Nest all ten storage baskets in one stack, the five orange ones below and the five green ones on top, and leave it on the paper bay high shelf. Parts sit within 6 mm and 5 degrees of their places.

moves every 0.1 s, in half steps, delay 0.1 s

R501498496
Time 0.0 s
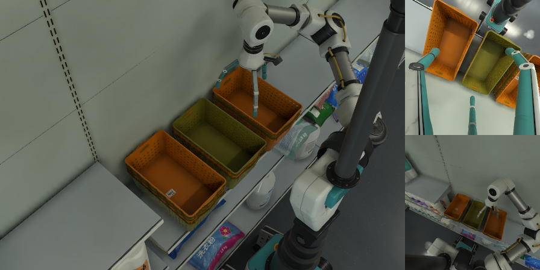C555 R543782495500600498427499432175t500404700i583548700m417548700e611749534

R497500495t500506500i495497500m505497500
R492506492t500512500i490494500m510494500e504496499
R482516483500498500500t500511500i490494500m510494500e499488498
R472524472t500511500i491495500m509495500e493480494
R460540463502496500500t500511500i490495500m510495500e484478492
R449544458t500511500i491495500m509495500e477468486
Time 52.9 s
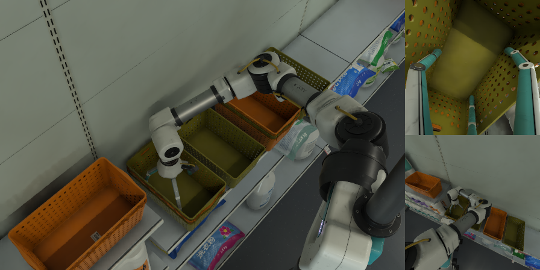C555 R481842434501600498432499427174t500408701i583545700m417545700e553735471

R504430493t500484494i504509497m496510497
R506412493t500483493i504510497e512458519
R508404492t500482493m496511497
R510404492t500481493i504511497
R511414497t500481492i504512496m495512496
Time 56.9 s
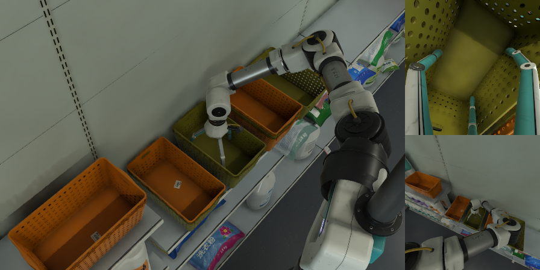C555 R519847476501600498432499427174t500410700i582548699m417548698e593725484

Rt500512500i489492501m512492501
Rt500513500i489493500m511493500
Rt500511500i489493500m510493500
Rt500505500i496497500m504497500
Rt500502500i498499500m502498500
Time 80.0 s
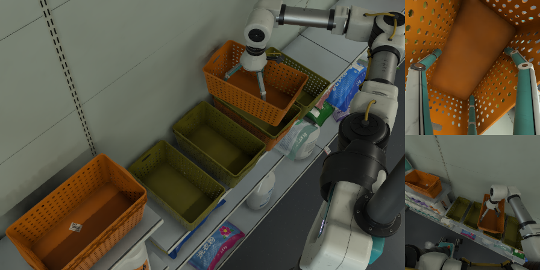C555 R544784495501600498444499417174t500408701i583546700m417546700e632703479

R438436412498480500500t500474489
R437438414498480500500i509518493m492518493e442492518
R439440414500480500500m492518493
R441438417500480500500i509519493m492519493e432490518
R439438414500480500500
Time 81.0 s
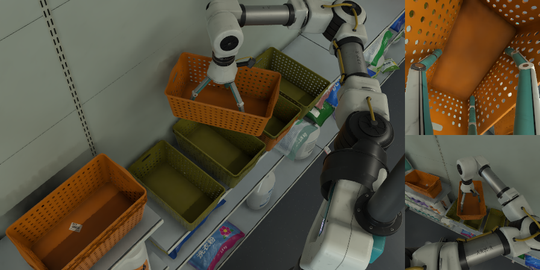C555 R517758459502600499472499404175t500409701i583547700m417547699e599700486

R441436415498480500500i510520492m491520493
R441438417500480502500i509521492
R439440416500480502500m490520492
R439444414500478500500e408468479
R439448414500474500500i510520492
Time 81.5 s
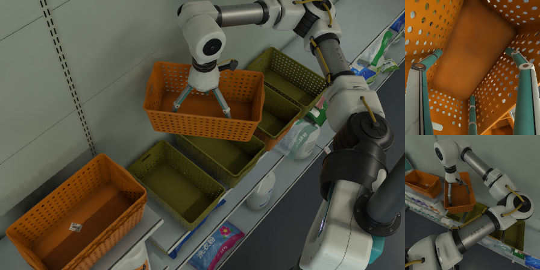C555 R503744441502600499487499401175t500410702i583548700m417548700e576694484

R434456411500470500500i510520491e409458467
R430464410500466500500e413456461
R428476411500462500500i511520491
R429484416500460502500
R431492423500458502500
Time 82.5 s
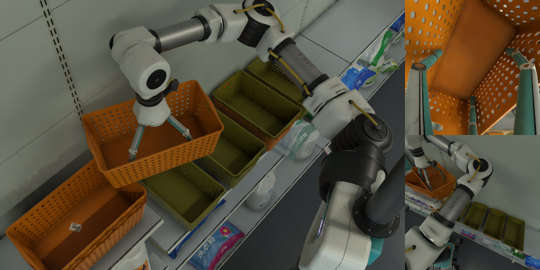C555 R473735405503600500541498409175t500411702i583548699m417548700e536683464

R435498430500460502500
R432498427501460502500i511520491
R425496421502466500500
R419496420502472500500
R414496418500482502500
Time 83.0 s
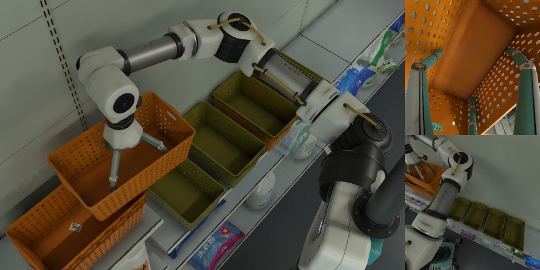C555 R458735390503600500567498426175t500411702i584548699m417548699e521683449

R413496422i510520492
R417496427
R426496434501500502500
R437502441m490519492
R447512449
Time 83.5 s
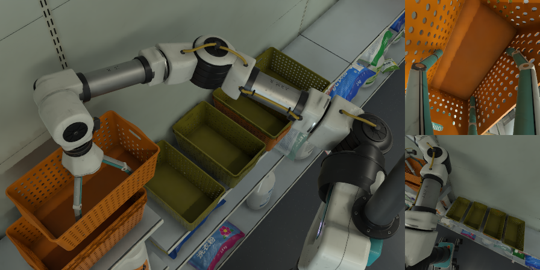C555 R439735373503600500573498432175t500411702i584549699m416549699e508681427

R462530463
R477548478
R490564489
R499572496i509519492
R503576497
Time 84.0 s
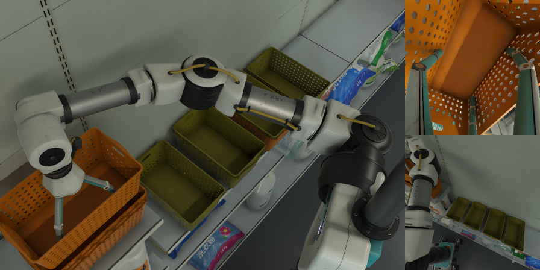C555 R430743366503600501573498431175t500411702i584549699m416549699e503685417

R503574497m491518493
R503568495
R501558496i508519492
R503546497
R503536497m492518492
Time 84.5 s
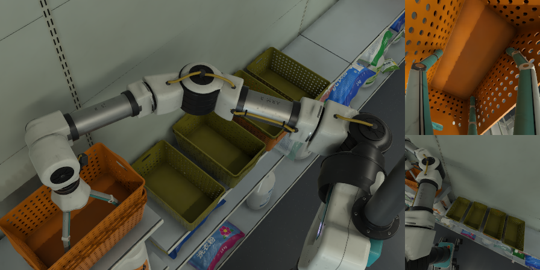C555 R430759366502600501573499431175t500411702i584549699m416549700e503693419

R503528497
R503522497
R503514497
hold
Ri507519493
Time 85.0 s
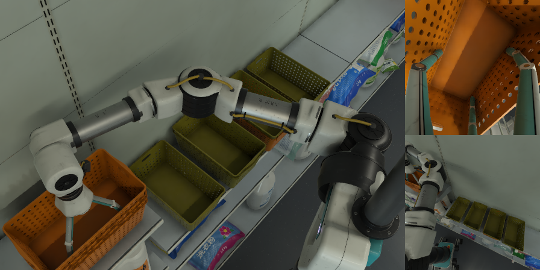C555 R431766366502600501573499431175t500411702i584548699m416548699e503697420

Rm493518493
hold
Rt500485494i501508497m499508497
Rt500499497i493498500m507498500
Rt500505498i489494501m512494501
Rt500509499i488493501m513493501
Rt500512500i490493500m511492500
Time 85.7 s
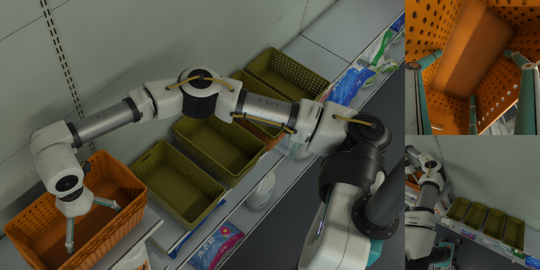C555 R431766366502600501573499431161t500414700i575544700m425544699e503697420

Rt500512500i490494500m510493500
Rt500505500i491494500m504497500
Rt500514501i482490502m518490502
Rt500502500i499499500m502499500
Rt500505500i495497500m505497500
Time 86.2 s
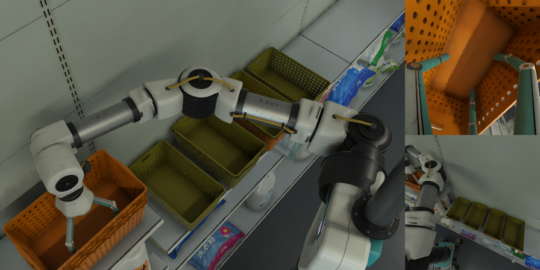C555 R431766366502600501573499431117t500433700i555532701m444532701e503697420

Rt500497500i505503499m494503499
R502500499i503502499
hold
hold
R501498496t500499499
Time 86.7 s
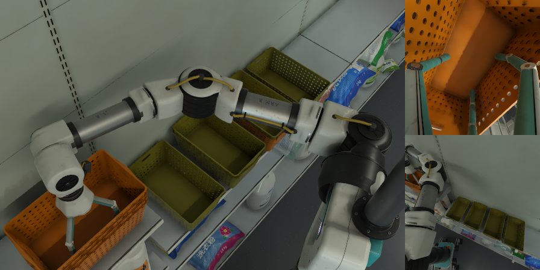C555 R431766366502600501573499431127t500431700i560535699m439535700e503697420

hold
hold
R501490496
R501478496
R501460496
R501446496
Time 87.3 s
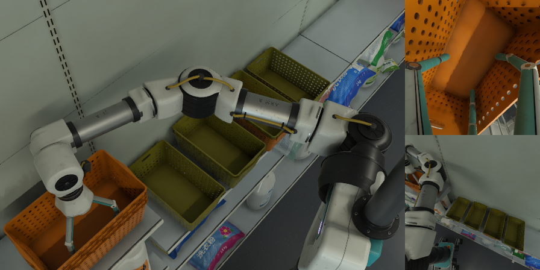C555 R431765366502600501573499431127t500430699i561535699m439535700e503697420

R502426499
R502410500
R502402500
R502406500500500500500
R509416506500504500500
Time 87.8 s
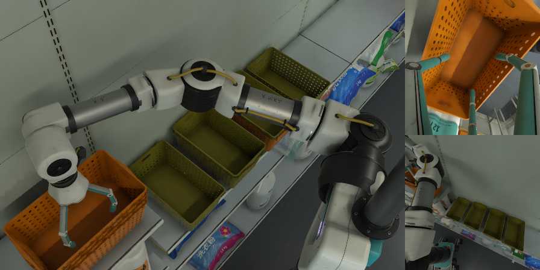C555 R430749367502600501573499431127t500430699i561535699m439535700e503688419

R518430517500510500500
R532450535500516500500
R545470551500520500500
R558486562500526500500
R564496572500532500500
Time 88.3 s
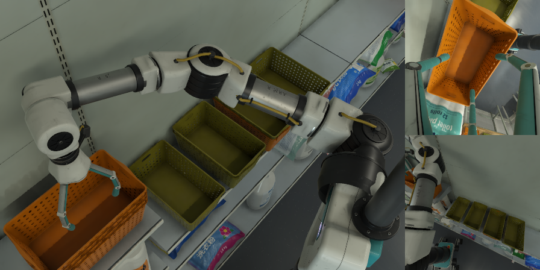C555 R435736372502600500567499426127t500430699i561535699m439535700e507681424

R569498579500536498500
R571500586500536498500
R572500589499536498500
R574500589499538498500
R575500587500538498500e573502587
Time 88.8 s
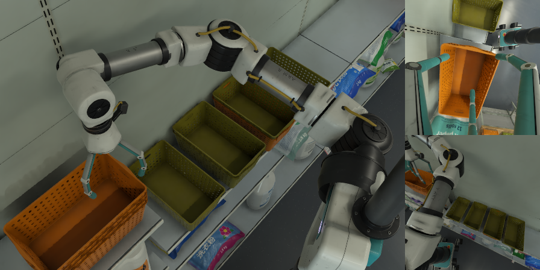C555 R449735391501600500546499411127t500430699i561535699m439535700e518682446

R575500587500538498500
R573502585500536498500
R575506585500536498500
R576512583500534498500
R576520581500532498500
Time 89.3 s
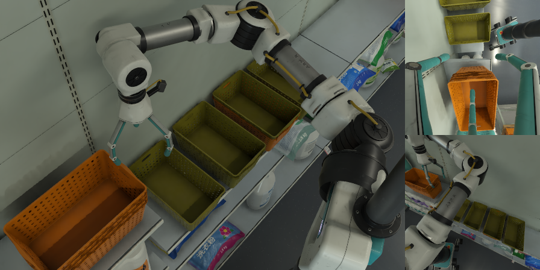C555 R466736411501600499519498402127t500430699i561535699m439535700e535683464

R575530579500528498500
R573536576500526498500
R571544576500524498500
R570552575500522500500
R568556575500520500500
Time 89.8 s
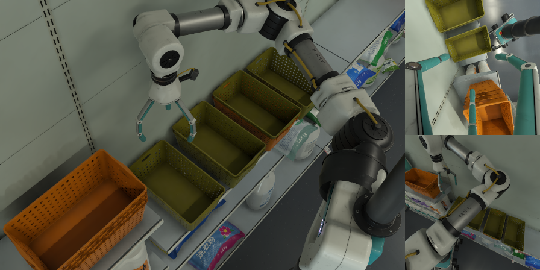C555 R482743430501600498497498400127t500430699i561535699m439535700e555689477

R565556576500518500500
R566556575500518498500
R564556572500518498500
R566558573502518499500
R568556573502518500500
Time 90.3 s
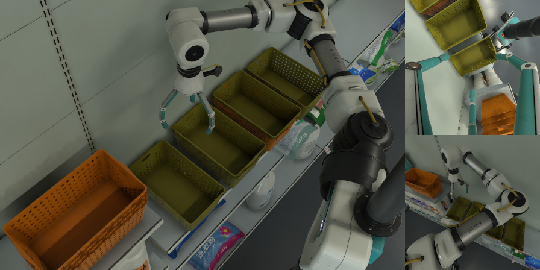C555 R496756448501600498482498402127t500430699i561535699m439535700e577696484

R570556574502518500500
R569556571500518500500
R567558569500518498500
R565558568500518498500
R563558570500518500500
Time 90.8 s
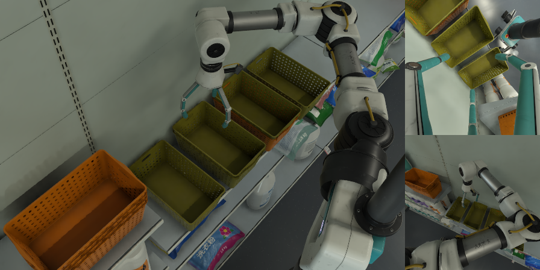C555 R511769464501600498469498405127t500430699i561535699m439535700e597702486

R562560574500518500500
R565560576500518500500
R567560579502518500500
R567560577502518500500
R566558575502518500500
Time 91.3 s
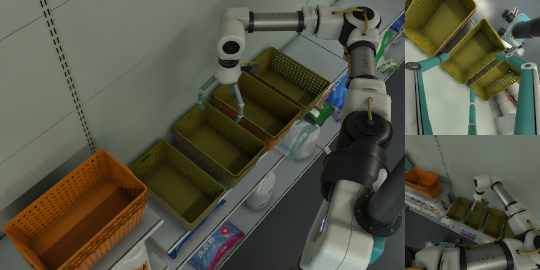C555 R525783482501600497456498410127t500430699i561535699m439535700e614704484

R566558575502518500500
R568556575502518500500
R568558575500518500500
R568558573500520500500
R565558568500518500500
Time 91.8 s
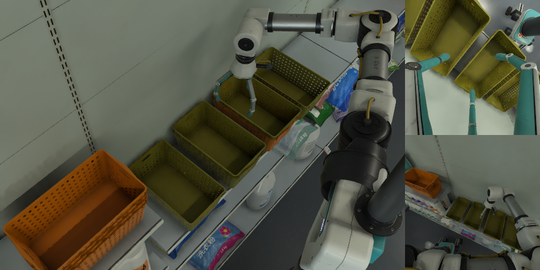C555 R540797499501600498444498417127t500430699i561535699m439535700e626704481

R562560565502518500500
R556568557502516500500
R547576549502514500500
R536586538
R525590525502506500500
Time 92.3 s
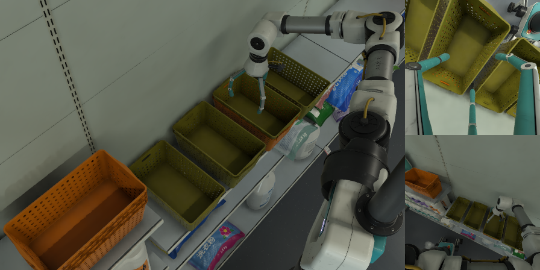C555 R553812514501600497434498425127t500430699i561535699m439535700e629705480

R514592512
R506590501
R503590495
R501588494e453528513
R501582496
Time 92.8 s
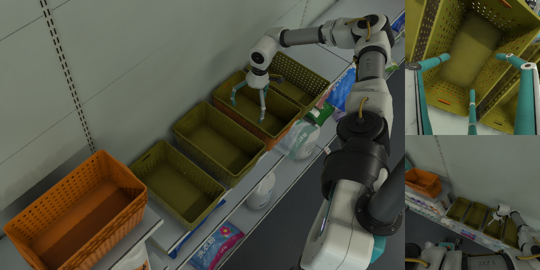C555 R556832517501600497432499427127t500430699i561535699m439535700e622709482

R498568500
R500550498
R501534496
hold
R501504496
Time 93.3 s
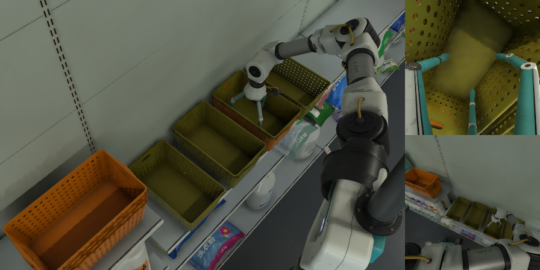C555 R556847517501600498432499427127t500430699i561535699m439535700e615714483

hold
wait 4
R499494496
hold
hold
hold
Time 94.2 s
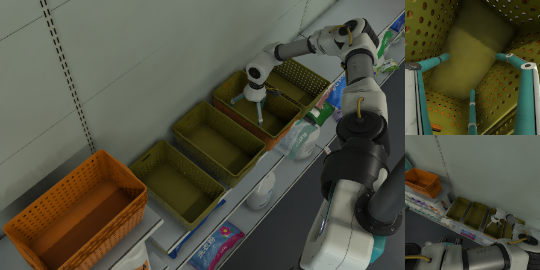C555 R556848517500600498432499427127t500430699i561535699m439535700e614714484

Rt500498500i502501500m498501500
Rt500492500i507504500m493504500
Rt500487500i512507500m489507500
Rt500485500i514508500m486508500
Rt500484500i514508500m486508500
Rt500488500i510506500m490506500
hold
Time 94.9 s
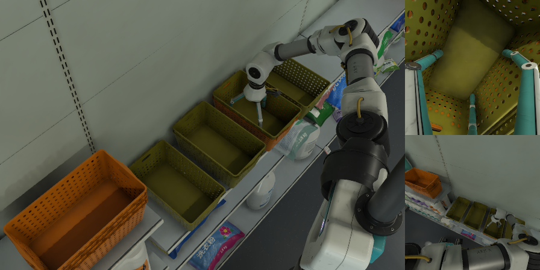C555 R556848517500600498432499427168t500410699i578545699m422545700e614714484

Rt500494499i503503499m497504499
Rt500493498i503504499m496504498
Rt500492498m496505498
Rt500491497i504505498
Rt500490497m496506498
Rt500489496i504506498m496507498
Rt500488495i504507497m495508497
R503498497t500487495
R503490495i504508497m495509496
R503480495t500486494i505509497
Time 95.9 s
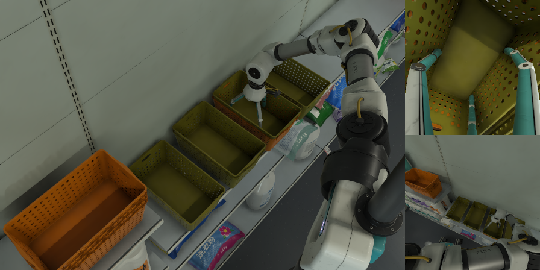C555 R556848517500600498432499427173t500408701i582545700m418545701e614714484

R503462495t500485494m495510496
R503444495t500484494i505510497m494511496
R504424493t500483494
R506410493t500482493i505511496m494512496
R506398491t500481492
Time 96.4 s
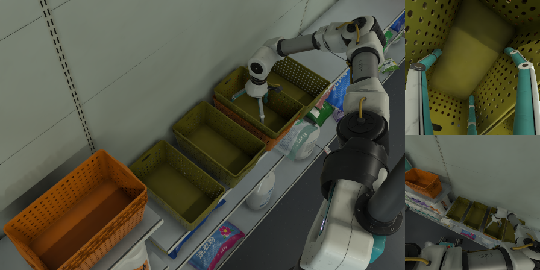C555 R557840517500600498432499427174t500408701i583545700m417545700e619711483

R506394491498500500500t500480492i505512496m494513496
R505400489t500479492
R503412486t500478492i506513496m494514496
R493428478t500477491m494514495
R479440468t500476490m494515495
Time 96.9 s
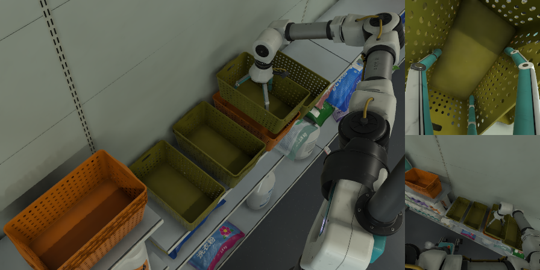C555 R558819515500600497432498427174t500408701i583545700m417545700e630705479

R462460455t500475489i506514495m493516494
R450476444i506515495
R440490435i506516494m493517494
R431494429
R425494423i506517494m493518493
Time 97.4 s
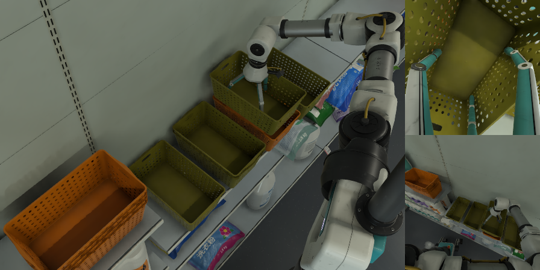C555 R550811506500600497432498427174t500408701i583545700m417545700e629705480

R422494418t500474489
R422494416i506517494m492518493
R424496417t500474489i507518494m492519493e438508515
R431496423
R435498432m492520493
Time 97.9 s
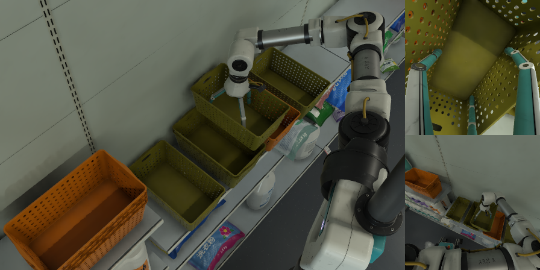C555 R533811489501600497432498427174t500409701i583546700m417546700e617708484

R445506441i507519493
R453518449
R466536462i507519493m492520493e455512505
R477552478i507519493m492521493
R488564489
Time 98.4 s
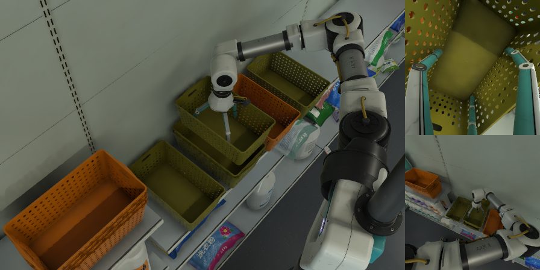C555 R521814477501600497432498427174t500410702i583547700m417546700e604710486

R495570497i507519493m491521492
R498572500
R498570500i508519493
R500562498m491521491
R501552496
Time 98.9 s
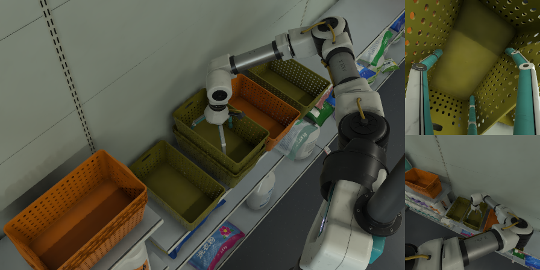C555 R519830476501600497432498427174t500410702i583548700m417547700e597715486

R501542496
R501534496
R499526498i508519492m490521491e486508498
R500520498
R499512498
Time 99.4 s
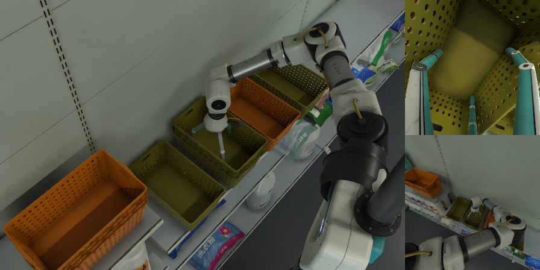C555 R518840476501600497432498427175t500411702i583548700m417548700e593719485

Ri508520493
hold
hold
Rt500485493i501509496m497510496
Rt500499496i494499499m506499499
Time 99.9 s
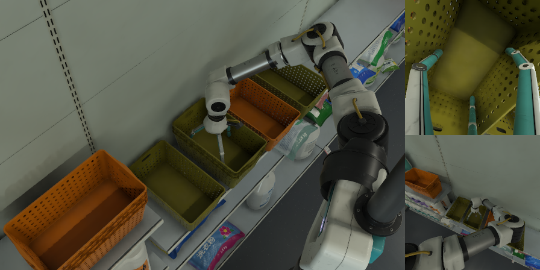C555 R518842477501600497432498427175t500411702i583548700m417548699e592719485

Rt500505498i490494500m511494500
Rt500510499i487492501m513493501
Rt500514501i489492501m511492501
Rt500513500i489493500m511493500
Rt500507501i491495502m509494502
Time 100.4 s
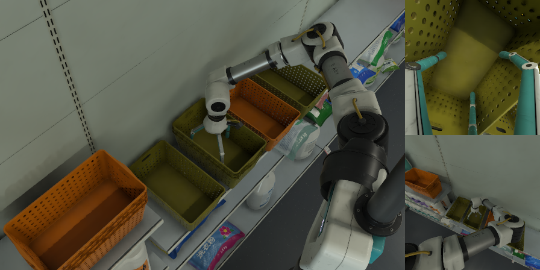C555 R518842476500600497432498427142t500424700i567539700m433539699e592719485

Rt500522501i472484501m527484501
Rt500502500i498499500m501499500
Rt500508499i491494499m509495499
Rt500491499i512507499m488507499
R502498499i508505499
